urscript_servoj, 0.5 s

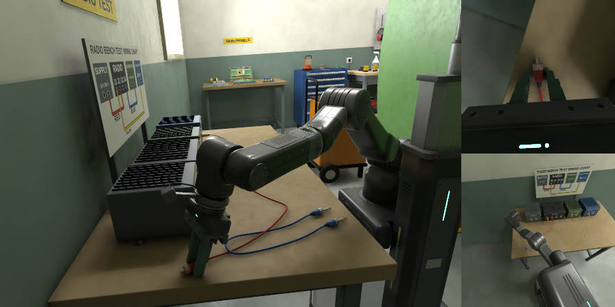R joints -128 66 24 -5 71 15, -375 686 15, -14 31 -94, 91 41 0, 28. Torso joints 326. Base. Camera -857 632 414, 94 -6 -33, -9 -99 -6
servoj([-2.2384, 1.1469, 0.4178, -0.0870, 1.2399, 0.2609])
rq_move(191)
set_torso([0.326])
set_base([0.000, 0.000, 0.0000])

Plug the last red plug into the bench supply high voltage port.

servoj([-2.2397, 1.1407, 0.4092, -0.0869, 1.2539, 0.2610])
rq_move(255)
